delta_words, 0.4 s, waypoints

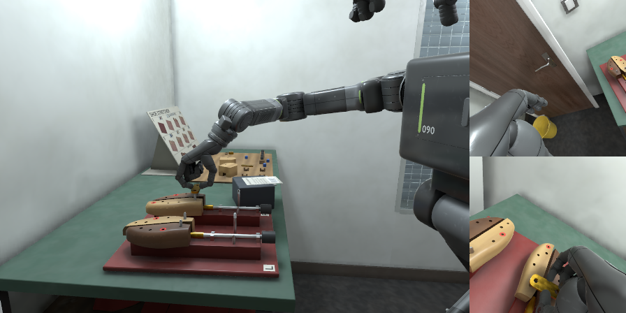R -101 263 769, 1 98 -19, -100 2 5, 7, tips 18 31 107, 18 61 108, 6 45 63, -11 43 56, -22 42 50. L 191 -83 370, 0 100 0, 97 0 25, 96, tips 15 12 123, 21 -106 124, 4 -106 125, -13 -107 122, -28 -104 102. Base. Camera 361, 0 22 98, 100 0 0

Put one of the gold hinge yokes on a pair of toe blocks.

R down 4 tipnear 2 close 7t501508496i502490495m500499501r501499501l500500500 L right 0 cw 1 B500500500
